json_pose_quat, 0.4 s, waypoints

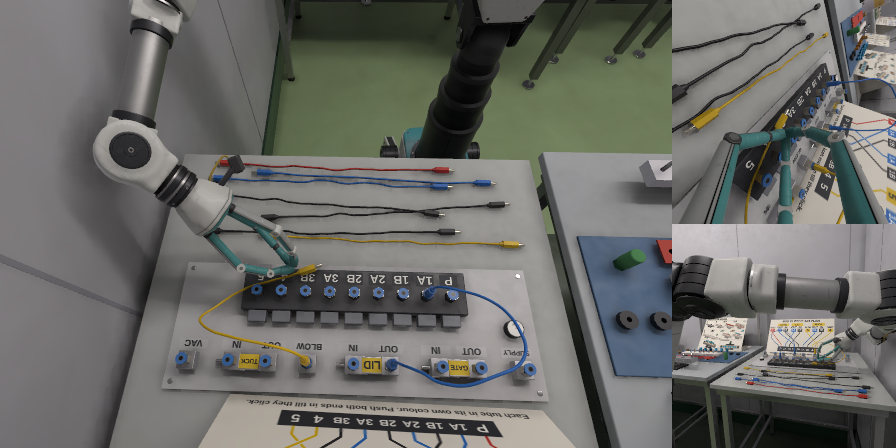R 552 -463 64, 33 66 -67, 81 17 56, 0, tips 0 -2 199, 6 4 199, -3 5 200. Base. Camera 762 -381 654, -43 0 -90, 3 100 -1
{"arm": {"position": [0.552, -0.463, 0.064], "rotation": [0.053, -0.507, -0.762, -0.400], "gripper": 0.000, "thumb": [0.000, -0.002, 0.199], "index": [0.006, 0.004, 0.199], "middle": [-0.003, 0.005, 0.200]}, "base": [0.000, 0.000, 0.000]}

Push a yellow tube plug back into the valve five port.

{"arm": {"position": [0.551, -0.460, 0.065], "rotation": [0.055, -0.495, -0.772, -0.394], "gripper": 0.020, "thumb": [0.000, 0.014, 0.192], "index": [-0.011, -0.006, 0.191], "middle": [0.018, -0.011, 0.189]}}
